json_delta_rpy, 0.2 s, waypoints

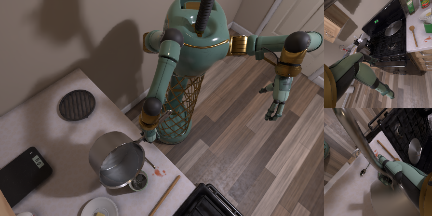R 440 -220 199, -29 -50 -81, 77 39 -51, 0, tips 51 83 65, 17 28 57, 3 33 59. L 385 193 353, 0 0 -100, -100 0 0, 81, tips 13 10 103, 18 -89 104, 3 -89 105. Camera 662 -174 875, -44 4 -90, 0 100 5

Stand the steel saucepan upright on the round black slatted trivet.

{"right": {"position": {"x": 1.0, "y": 0.1, "z": 3.5}, "rotation": {"roll": -2.3, "pitch": -1.0, "yaw": 0.0}, "thumb": {"thumb_x": 2.5, "thumb_y": -2.4, "thumb_z": 1.3}, "index": {"index_x": 1.8, "index_y": 3.3, "index_z": -5.4}, "middle": {"middle_x": 1.4, "middle_y": 0.8, "middle_z": -7.1}}, "left": {"position": {"x": -1.3, "y": 0.2, "z": 0.4}, "rotation": {"roll": 0.0, "pitch": -0.1, "yaw": 0.0}}}
